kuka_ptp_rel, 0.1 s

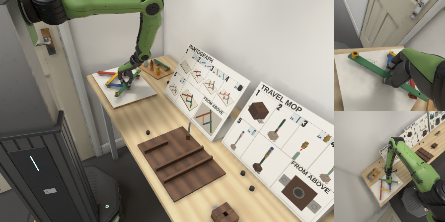R joints -65 94 101 19 45, 271 -388 60, 0 0 -100, 55 83 0, 13, tips 15 32 124, 23 59 126, 7 59 125, -10 43 56. Torso joints 765. Base. Camera -827 -369 755, 75 -17 -64, -21 -98 0

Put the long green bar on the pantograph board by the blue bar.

GRIP(0.4)
SET_torso({t1 -1.6})
